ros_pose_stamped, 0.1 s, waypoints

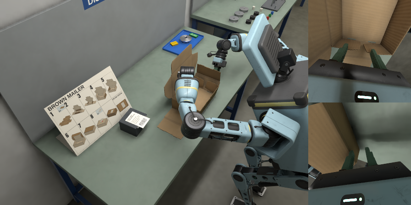R 504 -132 74, -14 61 -78, -5 -79 -61, 34. L 540 189 94, -1 1 -100, -100 4 1, 68. Base. Camera 82 1071 1102, 42 -55 -72, -81 -59 -2
right_pose: {position: {x: 0.5044, y: -0.1318, z: 0.0737}, orientation: {x: -0.944, y: 0.001, z: 0.076, w: 0.322}}
right_gripper: {position: 0.0335}
left_pose: {position: {x: 0.5403, y: 0.1887, z: 0.0944}, orientation: {x: -0.695, y: 0.719, z: 0.005, w: 0.001}}
left_gripper: {position: 0.0676}
base: {forward: 0.0000, left: 0.0000, turn_left: 0.000}

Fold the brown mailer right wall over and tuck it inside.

right_pose: {position: {x: 0.5047, y: -0.0970, z: 0.0895}, orientation: {x: -0.938, y: 0.018, z: 0.127, w: 0.322}}
right_gripper: {position: 0.0441}
left_pose: {position: {x: 0.5366, y: 0.1874, z: 0.0819}, orientation: {x: -0.699, y: 0.715, z: -0.002, w: 0.004}}
left_gripper: {position: 0.0507}
base: {forward: 0.0006, left: 0.0003, turn_left: 0.000}
